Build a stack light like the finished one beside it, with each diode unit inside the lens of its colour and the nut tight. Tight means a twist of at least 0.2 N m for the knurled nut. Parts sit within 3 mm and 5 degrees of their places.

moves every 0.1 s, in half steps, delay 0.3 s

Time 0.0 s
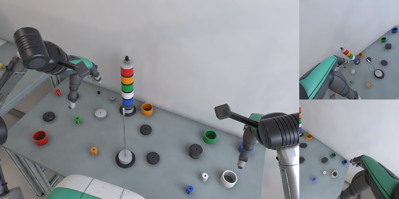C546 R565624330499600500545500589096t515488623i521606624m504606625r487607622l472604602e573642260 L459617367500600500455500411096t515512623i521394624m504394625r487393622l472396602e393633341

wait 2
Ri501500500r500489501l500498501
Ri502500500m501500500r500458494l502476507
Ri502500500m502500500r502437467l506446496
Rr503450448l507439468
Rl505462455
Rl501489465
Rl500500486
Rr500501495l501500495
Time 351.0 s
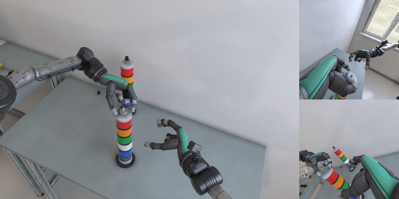C546 R511654359415531542545501589077t515501625i524593625m506592625r490540566l479539559e568617240 L485645376522558421404500473027t515483624i515424625m506457574r490460565l479461559e411597340

L491498492501440498500
L492498493500438500500
L493498491500436500500
L496498491500436500500
L496498491500438500500
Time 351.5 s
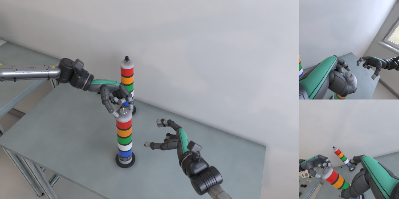C546 R510654359415531542545501589077t515501625i524593625m506592625r490540566l479539559e568617240 L484645376553558438424501435027t515483624i515424625m506457574r490460566l479461559e385586337

L498500492502438501500e464512483
L499502490502438501500
L498506487499438502500e481558496
Re497494501 L501498491500438500500e500558504
L501504491500436500500
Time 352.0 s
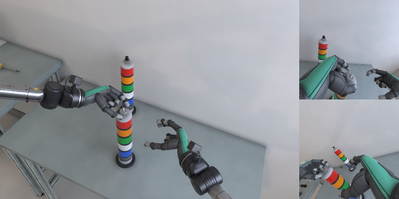C546 R510654359415530542545501589077t515501625i524593625m506592625r490540566l479539559e568618240 L484644376579557477471501404027t515483624i515424625m506457574r490460566l479461559e369584331

L504490493503438499500e548534524
L503506490500442500500e559550526
Re498502499 L506502494500448500500e563554524
L507502497503458499500e559548519
L507504497500468500500e548542513
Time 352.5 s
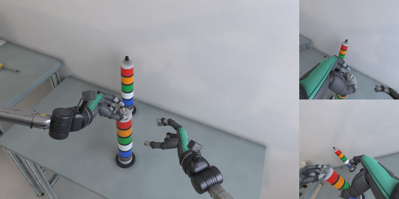C546 R510654359415531542545501589077t515501625i524593625m506592625r490540566l479539559e568617240 L483645375578558522527501404027t515483624i515424625m506457574r490460566l479461559e371596333

L505500499500482500500
hold
hold
hold
Lt500497500i500502500
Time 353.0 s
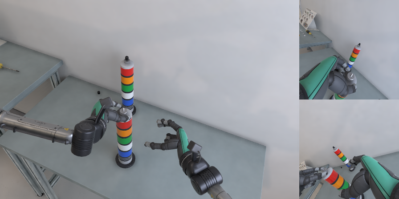C546 R511654359415531542545501589077t515501625i524593625m506592625r490540566l479539559e568618240 L484645374567558547557500418027t515483624i515424625m506457574r490460566l479461559e383606337

Lt500495500i500504500
Li500504500
Lt500496500i500504500
Lt500496500i500504500
Lt500496500i500504500
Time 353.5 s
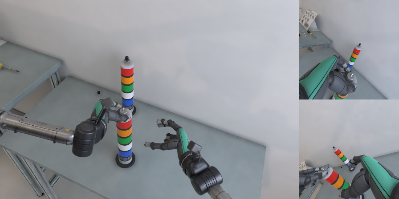C546 R511654359415531542545501589077t515501625i524593625m506592625r490540566l479539559e568618240 L484645374566558547557501418023t515479624i515427625m506457574r490460566l479461559e384606337

Lt500496500i500504500
Lt500496500i500504500
Lt500496500i500504500
Lt499496500i499500500
Lt499496500
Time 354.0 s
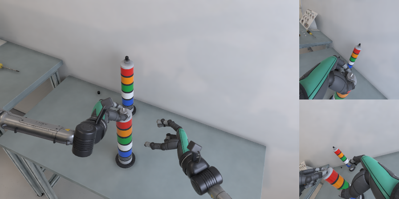C546 R510654359415531542545501589077t515501625i524593625m506592625r490540566l479539559e568618240 L484645374567558547557501418014t515474624i516432625m506457574r490460566l479461559e384606337

Lt500497499i500505499
Lt501490497i502514497m500500498r500499498l500499498
Lt502483494i503521493m500500497r500500497l501500497
Lt502482494i503521493m500500497r500500497l501500497
L499498502500508500500t502481494m500500497r500500497l501500497e484510492
L497498501500518500500m500500497r500500497
L496498502500528500500m500500497r500500497l500500498
L497500505501536498500m500500497r500500497l500500498
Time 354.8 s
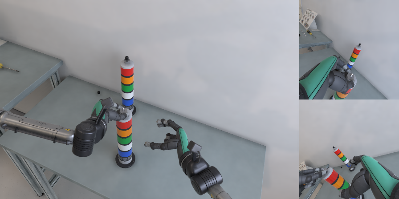C546 R510654359415531542545501589077t515501625i524593625m506592625r490540566l479539559e568618240 L484645374567558547557501418009t515470624i515435625m506457571r490460563l479461557e384606337

L497500505500542500500
L499500506500546500500m500500497r500499497l500499498
L499500506500548500500
L499500506500548500500
L500500507500548500500m500499498r499499499l500499499
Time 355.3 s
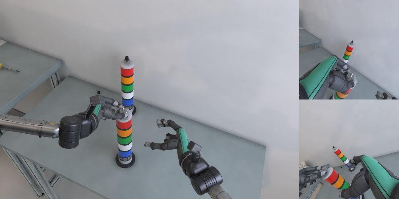C546 R510654359415531542545501589077t515501625i524593625m506592625r490540566l479539559e568617240 L484645375577558528534501406009t515470624i515435625m506456567r490460559l479461553e372606332

L500500507498548499500
L501500505498546499500e499462502
Re500502500 L505502503498542499500r500498499l500499499
L507502500500538500500e534412521
Re501504498 L505500503501530498500
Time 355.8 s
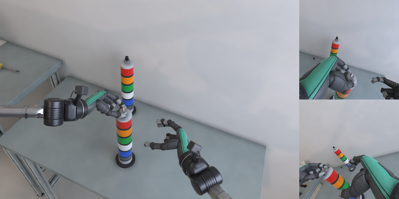C546 R510654359415531542545501589077t515501625i524593625m506592625r490540566l479539559e568617240 L484645375581558497496501400009t516470624i515435625m506456563r490459557l479459552e363601328

L503494507503524499500e558398516
L499498509502520501500e548442510
L501496505501526503500e542462509
L501498505499538502500e547484514
L503498507499546502500e551500519
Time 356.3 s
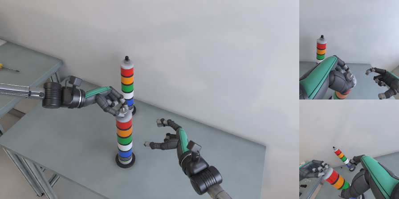C546 R510655359415531542545501589077t515501625i524593625m506592625r490540566l479539559e567617241 L484645375576557469462501408009t516470624i515436625m506456563r490457556l478458551e373581332

L505498508499548502500t500479493i503517494m500499500e552516522
L506498506499548502500e552530522
L506498506500548500500e557544522
Re500502500 L506500506500546500500e558554521
L506500506499542502500e558556516
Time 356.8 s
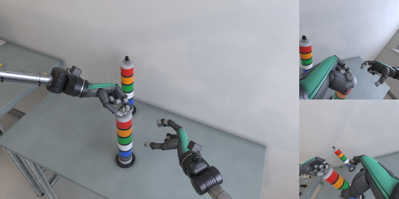C546 R511654359415531542545501589077t515501625i524593625m506592625r490540566l479539559e568617240 L484645376561558446433501426010t516471625i515437625m506455563r490457556l478458551e385578336

Re496484502 L505498503499536502500e558550512
L505502503498528499500
L503500502498520499500
hold
hold
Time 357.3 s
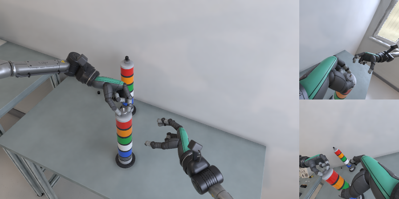C546 R511653359415530543545500589077t515501625i524593625m506592625r490540566l479539559e567616241 L484645376534558426409500458010t515471624i515436625m506455563r490457556l478458551e399589340

hold
L501500503500504500500
L502500504500510500500t501482494i502514496
L504500505500514500500t502480493i503516495
L504500505500512500500t502479493i503517495
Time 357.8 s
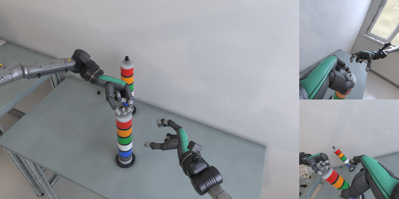C546 R511654359415531542545501589077t515501625i524593625m506592625r490540566l479539559e568617240 L484645376528557423406500466010t515470624i515436625m506455563r490457556l478458551e405593340

L503500502500508500500
Lt501479493
hold
hold
Lt501489497i501509497
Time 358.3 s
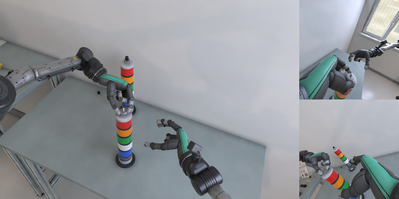C546 R510654359415531542545501589077t515501625i524593625m506592625r490540566l479539559e568617240 L484645376520558421403500475010t516471624i516437625m506455563r490457556l478458551e413598339

Lt500501500i500501500
Li500499500
Lt500501500i500498500
L500500500t500501500i500498500
Lt500501500i500497500
Lt500508499i500492500m500501504r500502503l500502503
Lt500510499i500491500m500502507r500503504
Lt499507500i499493500m500502507r500502507l501502506
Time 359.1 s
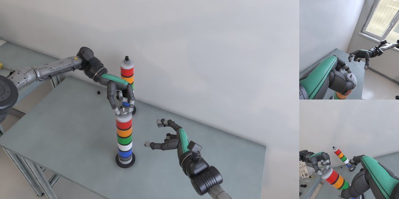C546 R510654359415531542545501589077t515501625i524593625m506592625r490540566l479539559e568617240 L485645376520558421403500476015t516474625i516434625m506455563r490457556l478458551e414598339

Lm500500506r500500504l500500504
Lm500500505r500500503l500500502
Lt500499500i500499500r500500502l500500502
Lr500500502
Lr500500502
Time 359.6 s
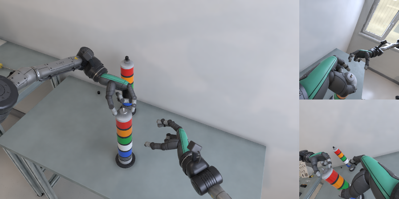C546 R511654359415531542545501589077t515501625i524593625m506592625r490540566l479539559e568617240 L485645376520558421403500476028t515483624i515425625m506457571r490459562l478460556e414599339

Lr500500502l500500501
hold
Ll501501501
L499500502500494500500
L497500501500482500500
L494498499500470500500
L492498498500458500500
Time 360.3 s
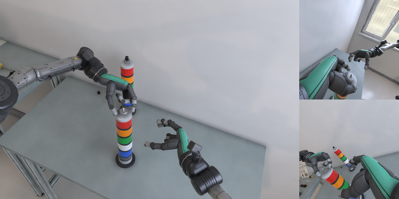C546 R510654359415531542545501589077t515501625i524593625m506592625r490540566l479539559e568617240 L485645376520558421403500476027t515483625i515424625m506457574r490459566l478461559e414599339

L490498497500448500500
L490498494501442498500
L491496492503438499500
L493498491502438501500
L493498491500438500500
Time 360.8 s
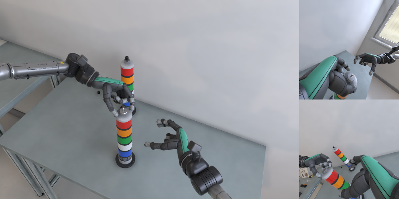C546 R510654359415531542545501589077t515501625i524593625m506592625r490540566l479539559e568617240 L485645376539557428412500453027t515483625i515424625m506457574r490459566l479461559e393589339

L496498491500438500500
L499498490500436500500
L499500490500436500500e464526486
L499502490500438500500e473552491
Re500502500 L496506491499438502500e490562501
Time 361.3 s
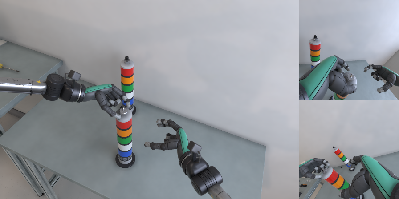C546 R510654359415530542545501589077t515501625i524593625m506592625r490540566l479539559e568617240 L484645376573557464455501411027t515483625i515424625m506457574r490459566l479461559e372583332

L499504490501438503500
L503490495503438499500e539534521
L505506491500440500500e554548527
L507502492500444500500e562554525
L507500492503452499500e562548521
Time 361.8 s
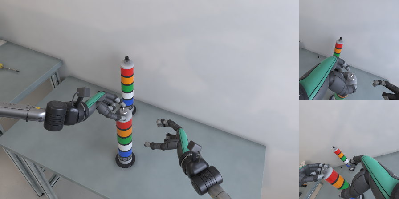C546 R510654359415531542545501589077t515501625i524593625m506592625r490540566l479539559e568617240 L483645375582558504505500400027t515483625i515424625m506457574r490459566l479461559e367593331

L505502496503462499500e554544516
L504502498500474500500
hold
hold
hold
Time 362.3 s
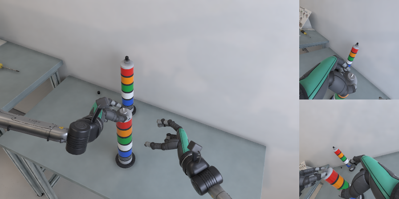C546 R511654359415531542545501589077t515501625i524593625m506592625r490540566l479539559e568618240 L483645374569558544554501416027t515483625i515424625m506457574r490459566l479461559e381605336

hold
Lt500495500i500505500
hold
Lt500495500i500505500
Lt500495500i500505500
Lt500495500i500505500
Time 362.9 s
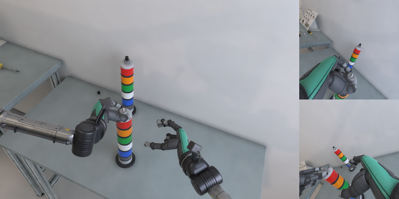C546 R510654359415531542545501589077t515501625i524593625m506592625r490540566l479539559e568618240 L483645374566558548558501418026t515482625i515425625m506457574r490459566l479461559e384606337

Lt500495500i500505500
Lt500495500i500505500
Lt500495500i500505500
Lt500497499i500504499
Lt501490497i501511497m500500498r500500498l500499499
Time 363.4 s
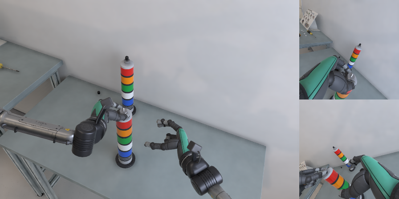C546 R510654359415531542545501589077t515501625i524593625m506592625r490540566l479539559e568618240 L484645374566558547558501418014t515474625i515433626m506457574r490459566l479461559e384606337

Lt502483494i503517494m500500497r500500497l500500497
Lt502480493i503519493m500500497
L500500500500504500500t502480494i503520493m500500497r500500497l501500497e491510495
L500500500501512498500m500500497r500500497e475518487
L497498501501522498500m500500497l501499498
L496498502500532500500m500500497r500500497l500500498
L497500505500540500500
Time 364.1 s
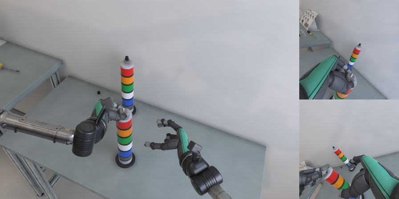C546 R511654359415531542545501589077t515501625i524593625m506592625r490540566l479539559e568618240 L484645375567558547557501418010t515471624i515436625m507457571r490460563l479461556e383607337

L499498506500546500500m500500497r500499497l500500498
L498498508500548500500
L498498508500548500500m500500497r500499498l500499499
L500500507500548500500
L501500505500548500500
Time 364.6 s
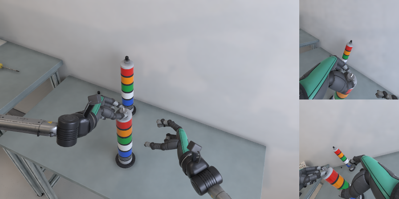C546 R510654359415531542545501589077t515501625i524593625m506592625r490540566l479539559e567617240 L484645375578558525530501405010t515471624i515436625m507456566r490459559l479461553e371606332

L501500505498546499500m500498499r499499499l500499499
L502500504498544499500e507450509
L506500501498540499500
L507500500500534500500
L505498503503526499500e556398520
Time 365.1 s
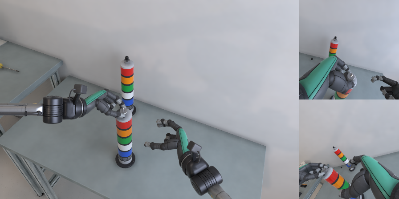C546 R510654359415531542545501589077t515501625i524593625m506592625r490540566l479539559e567617240 L484645375581558490488500401010t516471624i515436625m507456563r490458557l479459552e363601328

Re500498500 L501496505503522499500e557416513
L502498504500524500500e548450510
L504500505499534502500e546478513
L506498506499544502500e552490517
L507500504499548502500e555506521
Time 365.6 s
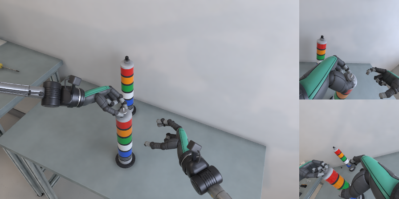C546 R510653359415530543545500589077t515501625i524593625m506592625r490540566l479539559e567617240 L484645376576557468460502408011t515471624i515436625m507455563r490458556l478459551e373579332

L507500504499548502500e554526523
L509498505499548502500t500479493i503518494r500499499l500499500e554538523
Re500500500 L509500505500548500500e558550521
L508498502500544500500e560552517
L508502502498540499500e559558514
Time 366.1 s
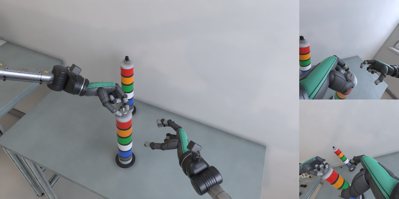C546 R510654359415531542545501589077t515501625i524593625m506592625r490540566l479539559e568618240 L484645376558558443430501429011t515471625i515437625m507455563r490458556l478459551e386578336

Re500496500 L506500501500532500500
L504500500500524500500e546544504
Re496482502 L504498498500514500500
L501504498498504499500
hold
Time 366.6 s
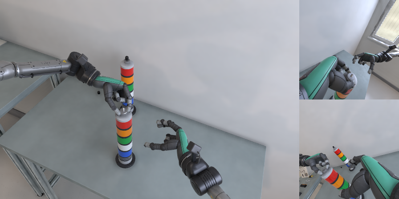C546 R510654359415531542545501589077t515501625i524593625m506592625r490540566l479539559e568620240 L484645376535557426409501458011t515471624i515437625m507455563r490457556l478458551e401591340

hold
hold
Lt503480494
L502500501500502500500
L502500501500508500500
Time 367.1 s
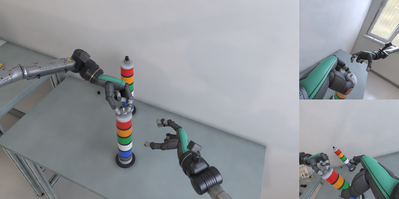C546 R510654359415531542545501589077t515501625i524593625m506592625r490540566l479539559e568618240 L484645376528558423406500466011t514471624i515436625m507455563r490457556l478458551e404595340

L503500499500512500500
L503500499500514500500
L503500499500512500500
hold
hold
hold
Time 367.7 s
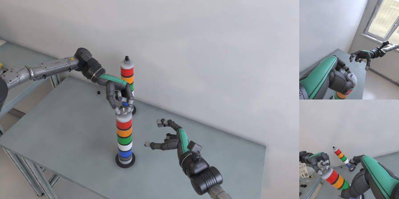C546 R510654359415531542545501589077t515501625i524593625m506592625r490540566l479539559e568618240 L484645376524558422404501471011t515471624i515437625m507455563r490457556l478458551e410598340

hold
hold
L501500498
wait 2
Lt501488497i502510497
Lt500499500i500501500
Lt500501500i500499500
L500500496t500501500i500499500
Lt500502500i500498500
Lt500502500i500497500
Lt500508500i500492500m500501504r500501502l500501501
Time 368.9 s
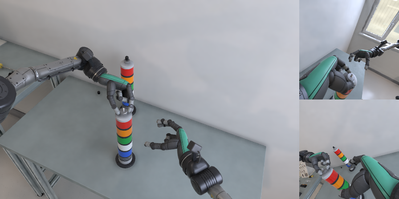C546 R510654359415531542545501589077t515501625i524593625m506592625r490540566l479539559e568618240 L484645376521558421403501475014t515473625i515435625m507455563r490457556l478458551e413599339

Lt501509500i500491500m500501506r500502506l501502505
Lt501506500i500493500m500500506r500501504l500501503
Lm499500506r500503504l501502505
Lm499501505r500502504l500500503
Lm500501504
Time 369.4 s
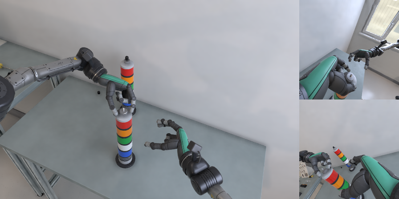C546 R511654359415531542545501589077t515501625i524593625m506592625r490540566l479539559e568618240 L484645376521558421403500475026t515481625i515426625m507456567r490459560l478460554e412599340

Ll500500502
Lr500499502
Lm500500501
Ll501500501
hold
L499500502500494500500
L497500501500484500500l500501500
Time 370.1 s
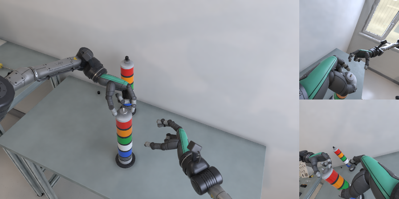C546 R510654359415531542545501589077t515501625i524593625m506592625r490540566l479539559e568618240 L484645376521558421403501475027t515482625i515424625m506456574r490460565l478460559e412599340

L496498500500472500500
L493498496500460500500
L491498495500450500500
L490496494500442500500
L492496493500438500500
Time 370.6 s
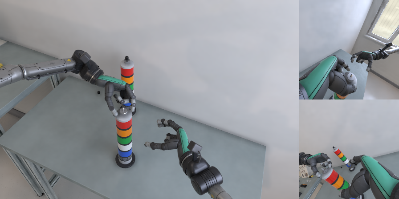C546 R511654359415531542545501589077t515501625i524593625m506592625r490540566l479539559e568617240 L485645376531557424408500462027t515482625i515424625m506456574r490460566l479461559e404595340

L493496491500438500500
L493498491502438501500
L496498491503436499500
L499500490501436498500
L499502490500438500500e469518486
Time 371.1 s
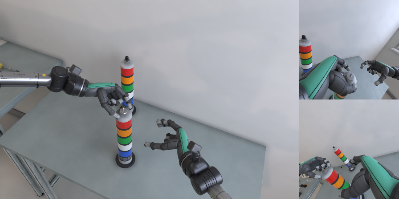C546 R510654359415531542545501589077t515501625i524593625m506592625r490540566l479539559e568617240 L484645376565557451440500420027t515482625i515424625m506456574r490460566l479461559e377586335

Re500498500 L499502490499438502500e475546492
L497506489498438503500e488558500
Re499492502 L500496493502438501500
L501506491502438501500e538542523
L507496492503440499500e552548526
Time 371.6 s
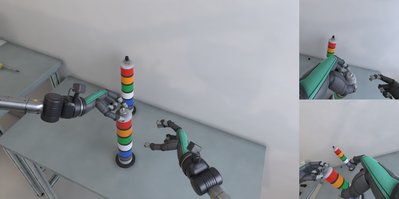C546 R511654359415531542545501589077t515501625i524593625m506592625r490540566l479539559e568618240 L484645375582558494493500400027t515482625i515424625m506456574r490460566l479461559e367588330

L505506491500444500500e561558527
L508500495501450498500e562550521
L508502495501460498500e556544515
L507498497501474498500
L502504497500488500500
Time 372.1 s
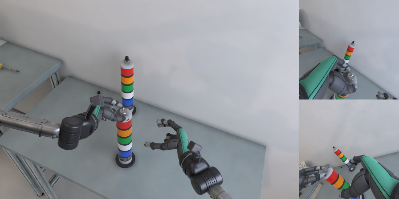C546 R510654359415531542545501589077t515501625i524593625m506592625r490540566l479539559e568618240 L483645374575558533540501408027t515482625i515424625m506456574r490460566l479461559e375600335

hold
hold
hold
hold
L502500501
L501500503
